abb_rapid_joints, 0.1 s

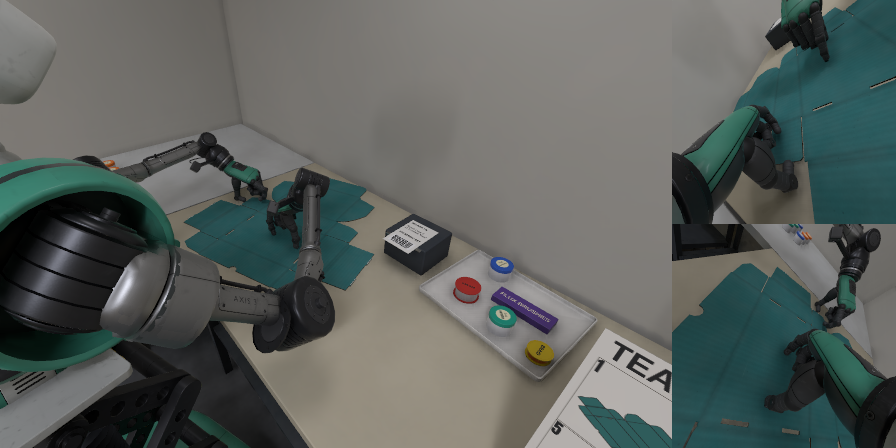R joints 47 22 -38 83 66 -77 -47, 532 -46 16, 1 1 -100, 18 98 1, 51, tips 16 0 124, 15 89 125, 6 44 73, -10 41 65, -21 40 58. L joints 61 17 -24 42 74 -76 -76, 645 165 3, 5 -15 -99, -29 94 -16, 29, tips 15 -16 108, 16 -76 107, 6 -44 74, -10 -40 66, -21 -39 60. Torso joints 220. Base. Camera -36 -558 576, 70 43 -57, 51 -86 -2
T_ROB_R: MoveAbsJ [47.5,21.6,-37.5,83.4,66.0,-77.5,-47.3], vmax, fine, tool0;
T_ROB_R: g_MoveTo 50.7;
T_ROB_R: Set_thumb [15.6,0.5,124.0];
T_ROB_R: Set_index [15.1,88.8,125.3];
T_ROB_R: Set_middle [6.0,43.6,72.8];
T_ROB_R: Set_ring [-10.1,40.7,64.6];
T_ROB_R: Set_little [-21.0,39.8,58.3];
T_ROB_L: MoveAbsJ [60.9,17.2,-24.3,42.1,73.8,-75.7,-76.1], vmax, fine, tool0;
T_ROB_L: g_MoveTo 29.1;
T_ROB_L: Set_thumb [14.9,-15.5,107.7];
T_ROB_L: Set_index [16.2,-75.8,107.2];
T_ROB_L: Set_middle [6.0,-43.6,74.1];
T_ROB_L: Set_ring [-9.9,-40.4,65.9];
T_ROB_L: Set_little [-21.4,-39.2,59.7];
Set_torso [220.3];
Set_base [0.0,0.0,0.0];

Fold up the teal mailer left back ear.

T_ROB_R: MoveAbsJ [46.9,21.3,-38.1,81.6,65.5,-76.7,-48.3], vmax, fine, tool0;
T_ROB_R: g_MoveTo 48.9;
T_ROB_R: Set_thumb [14.6,3.3,124.4];
T_ROB_R: Set_index [15.1,90.2,125.7];
T_ROB_R: Set_middle [6.0,43.6,72.9];
T_ROB_R: Set_ring [-10.2,40.7,64.5];
T_ROB_R: Set_little [-20.6,39.8,58.4];
T_ROB_L: MoveAbsJ [61.2,16.8,-24.5,42.3,73.6,-75.4,-75.2], vmax, fine, tool0;
T_ROB_L: g_MoveTo 13.9;
T_ROB_L: Set_thumb [17.9,-20.1,105.6];
T_ROB_L: Set_index [16.0,-75.9,107.2];
T_ROB_L: Set_middle [6.0,-43.5,73.5];
T_ROB_L: Set_ring [-9.9,-40.4,66.0];
T_ROB_L: Set_little [-21.2,-39.3,59.8];
Set_torso [219.5];
